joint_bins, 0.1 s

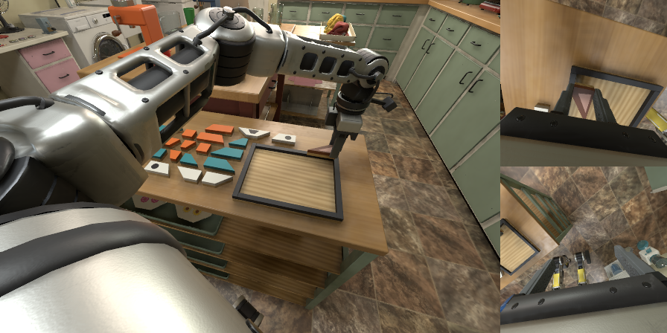R joints 109 40 -79 79 -79 115 -137, 479 -237 314, 0 0 -100, 0 -100 0, 110. L joints 97 17 -111 59 -74 77 -27, 571 131 79, 0 0 -100, -91 -41 0, 36. Torso joints 322. Base. Head 39 46. Camera 103 50 436, 54 44 -72, 63 -78 0

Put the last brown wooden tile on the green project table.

128 128 128 128 128 128 128 255 133 138 122 137 131 126 125 63 129 128 128 128 128 128
